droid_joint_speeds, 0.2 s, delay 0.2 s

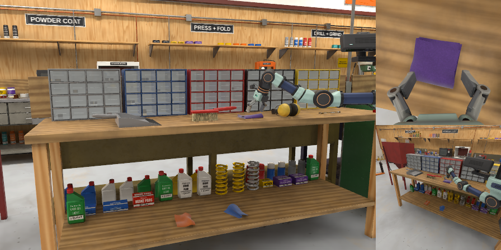R joints 13 80 41 -17 -100 39, 677 -228 939, 25 -36 -90, -84 -54 -3, 96. Torso joints 6. Base. Camera 1024 1516 1132, 3 -99 -15, -100 -3 -1

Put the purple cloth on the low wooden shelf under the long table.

[-0.01, -0.12, 0.11, 0.00, 0.01, 0.01, 0.00, 0.000, 0.000, 0.000, 0.00]
